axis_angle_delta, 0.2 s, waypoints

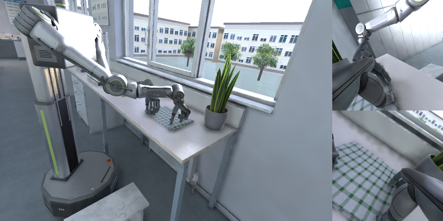R 772 -47 882, -18 -6 -98, 64 75 -16, 58, tips 18 4 148, 18 108 149, 8 52 89, -12 48 78, -25 46 71. L 565 59 877, -3 -43 -90, -58 74 -34, 29, tips 18 -32 148, 25 -79 149, 5 -79 149, -15 -80 145, -32 -83 130. Camera 738 -1000 1380, -4 91 -41, 99 8 9

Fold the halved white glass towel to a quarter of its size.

right position: 0.3 -0.3 0.0; gripper: 5.8; thumb: 0.0 0.0 0.0; index: 0.0 -0.1 0.0; middle: 0.0 0.0 0.0; ring: 0.0 0.0 0.0; little: 0.0 0.0 0.0
left position: 0.0 0.0 -0.2; gripper: 3.4; thumb: -0.2 0.4 0.1; index: 0.0 0.0 0.0; middle: 0.0 0.0 0.0; ring: 0.0 0.1 0.0; little: 0.0 0.0 0.0
